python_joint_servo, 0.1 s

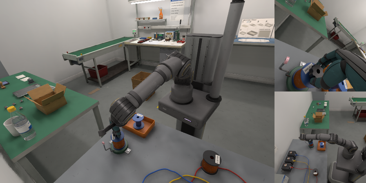R joints -24 49 -29 61 -13 87 112, 552 -31 95, 0 0 -100, -31 -95 0, 28, tips 11 19 104, 19 60 105, 5 59 104. Torso joints 512. Base. Camera 758 351 539, -58 -64 -51, -70 71 -8
arm.servo_j([-0.412, 0.855, -0.501, 1.063, -0.232, 1.526, 1.950])
arm.gripper.move(0.028)
arm.move_thumb(0.011, 0.019, 0.104)
arm.move_index(0.019, 0.060, 0.105)
arm.move_middle(0.005, 0.059, 0.104)
torso.move(0.512)
base.move(0.000, 0.000, 0.000)

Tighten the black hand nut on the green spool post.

arm.servo_j([-0.392, 0.892, -0.502, 0.997, -0.203, 1.583, 1.988])
arm.gripper.move(0.013)
arm.move_thumb(0.018, 0.040, 0.098)
arm.move_index(0.018, 0.050, 0.103)
arm.move_middle(0.005, 0.053, 0.102)
